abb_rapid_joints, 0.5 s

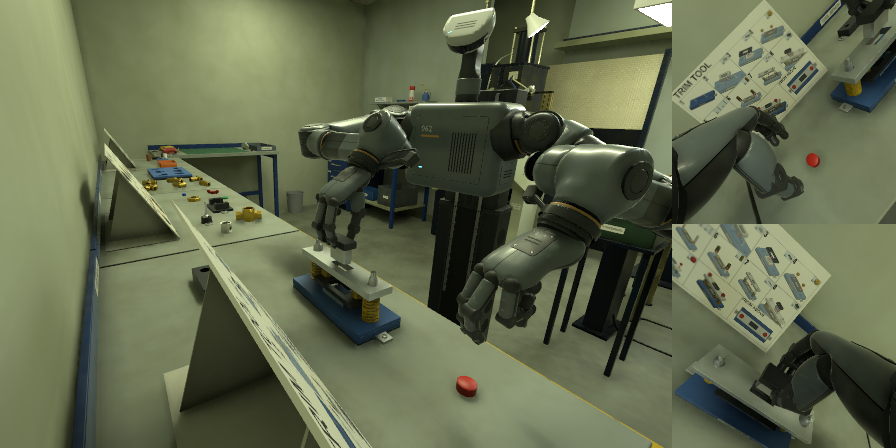R joints 75 32 -71 105 43 -93 93, 581 52 1011, 1 1 -100, 99 -14 1, 25, tips 17 26 123, 25 67 125, 6 68 124, -14 43 57. L joints 16 64 -7 109 68 -70 2, 582 355 978, -1 0 -100, -91 41 1, 63, tips 17 -7 124, 27 -86 125, 6 -86 125, -13 -40 66. Torso joints 658. Base. Camera 998 480 1232, -65 -69 -31, -73 68 2
T_ROB_R: MoveAbsJ [74.5,32.5,-70.6,104.9,42.8,-92.6,92.6], vmax, fine, tool0;
T_ROB_R: g_MoveTo 24.8;
T_ROB_R: Set_thumb [17.1,26.1,123.1];
T_ROB_R: Set_index [25.4,67.3,124.6];
T_ROB_R: Set_middle [5.6,67.5,124.3];
T_ROB_R: Set_ring [-13.6,43.0,56.7];
T_ROB_L: MoveAbsJ [15.9,64.1,-7.2,109.2,68.4,-69.5,1.7], vmax, fine, tool0;
T_ROB_L: g_MoveTo 62.7;
T_ROB_L: Set_thumb [16.6,-7.0,123.7];
T_ROB_L: Set_index [27.2,-86.2,124.6];
T_ROB_L: Set_middle [5.6,-86.1,124.6];
T_ROB_L: Set_ring [-13.1,-39.9,66.3];
Set_torso [658.0];
Set_base [0.0,0.0,0.0];

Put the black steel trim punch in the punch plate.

T_ROB_R: MoveAbsJ [74.4,31.9,-70.8,105.2,42.6,-93.4,93.3], vmax, fine, tool0;
T_ROB_R: g_MoveTo 9.9;
T_ROB_R: Set_thumb [19.3,43.2,118.1];
T_ROB_R: Set_index [24.5,58.0,122.6];
T_ROB_R: Set_middle [5.6,59.3,121.4];
T_ROB_R: Set_ring [-13.5,43.2,56.8];
T_ROB_L: MoveAbsJ [15.8,64.2,-7.1,109.4,68.4,-69.5,1.8], vmax, fine, tool0;
T_ROB_L: g_MoveTo 62.4;
T_ROB_L: Set_thumb [16.7,-6.5,123.6];
T_ROB_L: Set_index [26.9,-86.5,124.7];
T_ROB_L: Set_middle [5.6,-85.5,124.6];
T_ROB_L: Set_ring [-13.3,-40.1,65.6];
